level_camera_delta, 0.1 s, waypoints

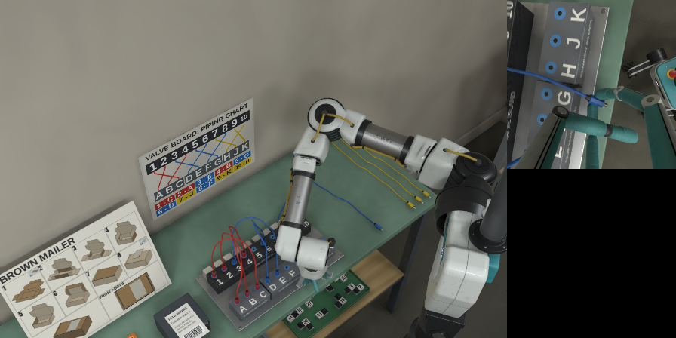R 146 1524 942, 5 93 35, 30 32 -90, 40, tips 0 54 154, 11 7 200, -10 8 201. Base. Camera 1565, -1 74 67, 100 2 0

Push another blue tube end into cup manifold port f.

R500502500499500500485t500500500i490499497m509498497 B500499500
